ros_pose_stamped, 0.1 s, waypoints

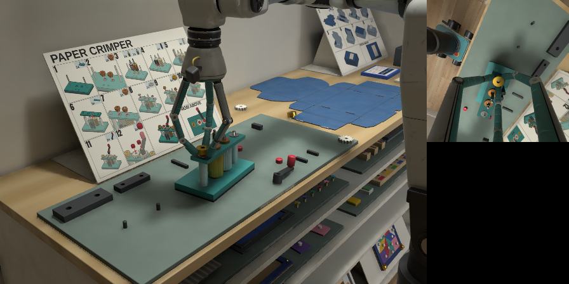R 434 108 109, 1 2 -100, 100 2 2, 22, tips 0 -16 200, 16 7 200, -15 10 199. Base. Camera -152 692 485, 63 -66 -40, -73 -69 -1
pose: {position: {x: 0.4341, y: 0.1081, z: 0.1087}, orientation: {x: -0.702, y: -0.712, z: -0.012, w: 0.001}}
gripper: {position: 0.0216}
thumb: {thumb_x: 0.0000, thumb_y: -0.0163, thumb_z: 0.1996}
index: {index_x: 0.0161, index_y: 0.0072, index_z: 0.1995}
middle: {middle_x: -0.0147, middle_y: 0.0097, middle_z: 0.1993}
base: {forward: 0.0000, left: 0.0000, turn_left: 0.000}

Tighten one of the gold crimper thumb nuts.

pose: {position: {x: 0.4353, y: 0.1069, z: 0.1082}, orientation: {x: -0.474, y: -0.880, z: -0.011, w: 0.005}}
gripper: {position: 0.0256}
thumb: {thumb_x: 0.0000, thumb_y: -0.0184, thumb_z: 0.1995}
index: {index_x: 0.0181, index_y: 0.0089, index_z: 0.1996}
middle: {middle_x: -0.0167, middle_y: 0.0107, middle_z: 0.1993}
base: {forward: 0.0001, left: -0.0004, turn_left: 0.000}
